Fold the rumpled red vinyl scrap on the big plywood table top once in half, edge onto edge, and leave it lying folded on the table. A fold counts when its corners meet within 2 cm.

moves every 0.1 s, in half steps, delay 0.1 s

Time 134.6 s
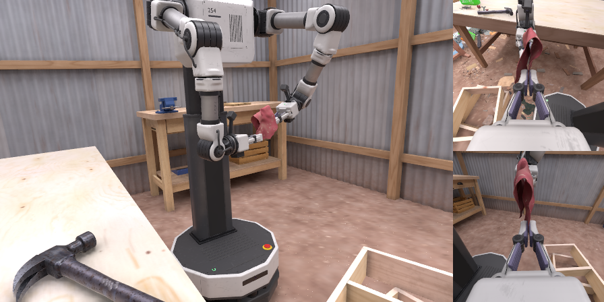C512 R526542490572500569569491428001e486464454 L542533509430532436432500573002e597445514

L486512495481508522500
L488510495486506516500
L491506496491506511518
L492502500495502505500
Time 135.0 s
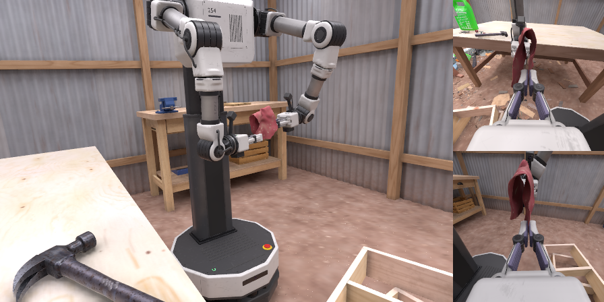C512 R526542490572500569569491428001e486464454 L540535507422511438438500578002e596457517

L493500504
L495500504500500500500
hold
hold
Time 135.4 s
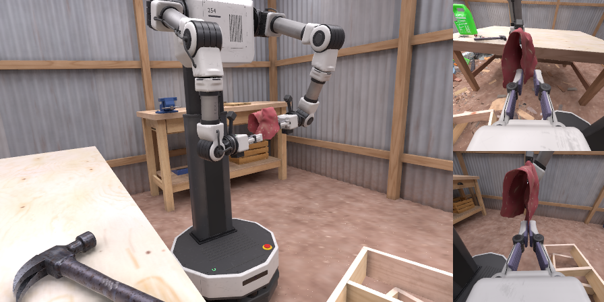C512 R526542490572500569569491428001e486464454 L539536508421507439439500579020e595459517

hold
L511500511497494503500
L523500523493488506500
L530502527493492506500
L531502522493498506540
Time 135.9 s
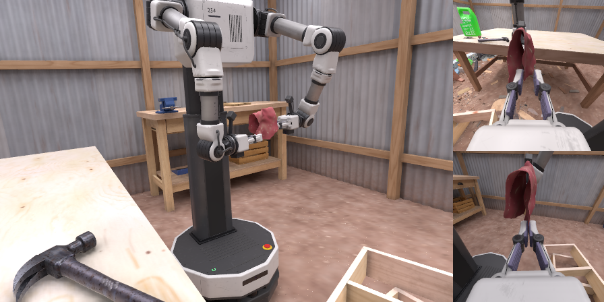C512 R526543490572500569569491428001e486464454 L542536510424504435435500576020e598461520

L523504508494500508540
L513502494494500508540
L504500491495500505540
L500500492497500503529
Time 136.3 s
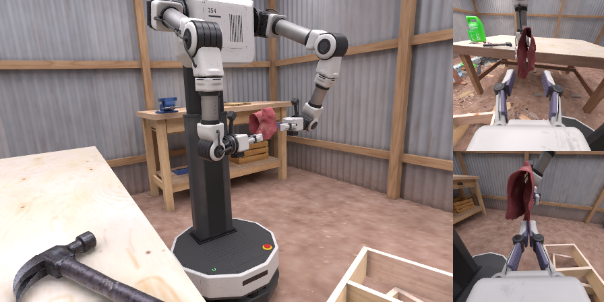C512 R526542490572500569569491428001e485464454 L547537512424497435435500576061e602465524

L493502491497500503500
L487500489
L471500479497500503500
L458500468
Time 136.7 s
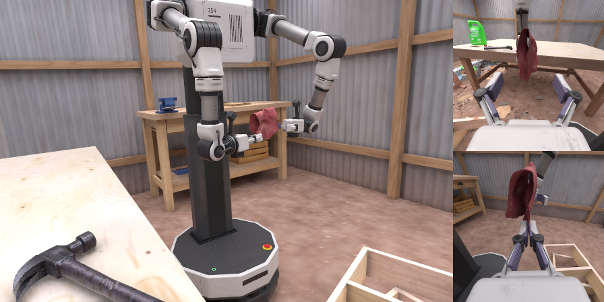C512 R526542490572500569569491428001e485464454 L546537510424493435435500576090e599466523

L447500459499498502500
L446498457
L457500464
L470500475
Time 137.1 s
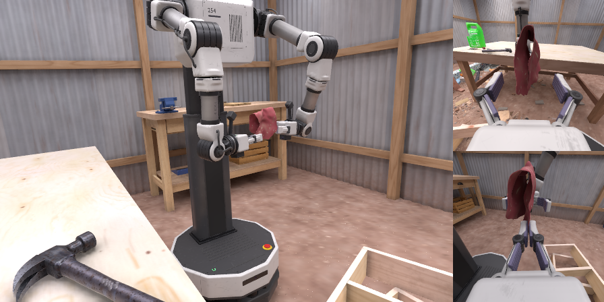C512 R526542490572500569569491428001e485464454 L536537501425491435435500576090e589467517

L484500488
hold
hold
hold
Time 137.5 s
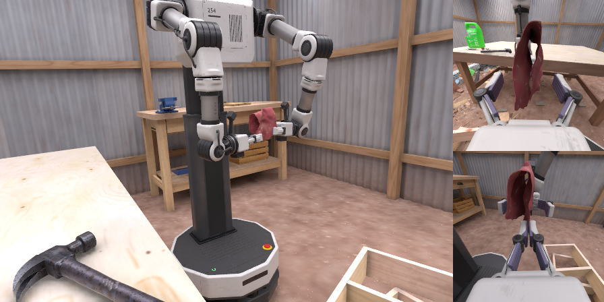C512 R526543490572500569569491428001e486464454 L533537498425491435434500575090e584467515

hold
hold
hold
hold
L499504498
